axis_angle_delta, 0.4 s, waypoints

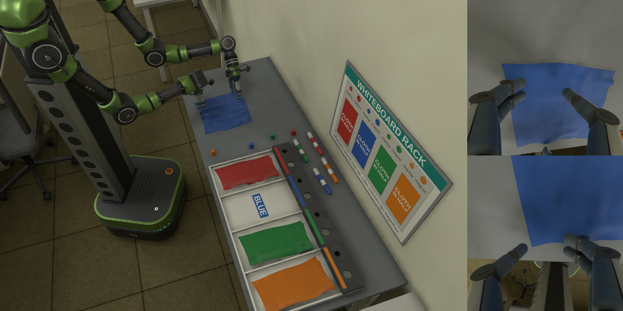R 400 207 46, -7 14 -99, 43 -89 -16, 56, tips 0 -36 146, 12 36 147, -12 36 147. L 580 278 48, 6 -14 -99, 43 -89 15, 56, tips 0 36 146, 12 -37 147, -12 -37 147. Base. Camera 846 -1030 1227, -14 60 -78, 99 16 -6

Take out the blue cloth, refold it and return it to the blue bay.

right position: 3.0 -4.9 -0.4; rotation: -0.89 -0.43 -0.14 7.6; gripper: 5.5; thumb: 0.0 0.0 0.0; index: 0.0 0.0 0.0; middle: 0.0 0.0 0.0
left position: 0.7 -5.0 -0.7; rotation: 0.89 0.45 -0.11 7.6; gripper: 5.4; thumb: 0.0 0.1 0.0; index: 0.0 0.2 0.0; middle: 0.0 0.1 0.0
base: 0.0 0.0 0.0
